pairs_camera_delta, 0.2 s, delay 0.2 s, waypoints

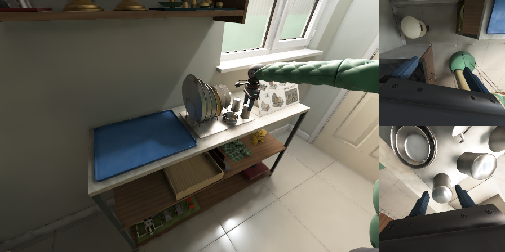R 357 -122 934, 0 78 62, -4 -62 78, 64. L -597 94 302, 0 79 62, 98 -13 17, 110. Base. Camera 571, 0 -79 -62

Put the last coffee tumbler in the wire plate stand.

R: position x=+0 y=-4 z=-4 | L: position x=+0 y=+1 z=+0 rotation rx=+0.1 ry=+0.0 rz=+0.0 | base forward=+0 left=+0 turn_left=+0.0
